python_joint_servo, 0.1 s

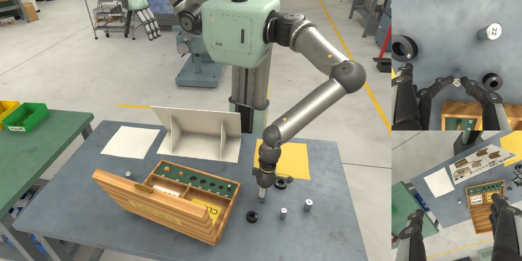R joints 169 32 -136 108 -84 59 52, 417 -249 608, 0 0 -100, 0 100 0, 126, tips 0 -75 145, 23 74 147, 0 74 147, -23 74 147. L joints 82 52 -119 95 -55 -8 -40, 472 337 48, 0 0 -100, 99 14 0, 12, tips 0 16 145, 23 -87 141, 0 -13 147, -23 -87 141. Torso joints 909. Base. Camera 1169 538 919, -64 -47 -61, -55 83 -7
right.servo_j([2.941, 0.554, -2.378, 1.884, -1.464, 1.032, 0.900])
right.gripper.move(0.126)
right.move_thumb(0.000, -0.075, 0.145)
right.move_index(0.023, 0.074, 0.147)
right.move_middle(0.000, 0.074, 0.147)
right.move_ring(-0.023, 0.074, 0.147)
left.servo_j([1.423, 0.907, -2.078, 1.663, -0.951, -0.146, -0.697])
left.gripper.move(0.012)
left.move_thumb(0.000, 0.016, 0.145)
left.move_index(0.023, -0.087, 0.141)
left.move_middle(0.000, -0.013, 0.147)
left.move_ring(-0.023, -0.087, 0.141)
torso.move(0.909)
base.move(0.000, 0.000, 0.000)

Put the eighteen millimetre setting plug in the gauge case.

right.servo_j([2.941, 0.554, -2.378, 1.884, -1.464, 1.031, 0.900])
left.servo_j([1.433, 0.914, -2.075, 1.675, -0.962, -0.146, -0.692])
left.gripper.move(0.000)
left.move_thumb(0.000, 0.001, 0.138)
left.move_index(0.023, -0.085, 0.142)
left.move_middle(0.000, 0.011, 0.135)
left.move_ring(-0.023, -0.084, 0.143)
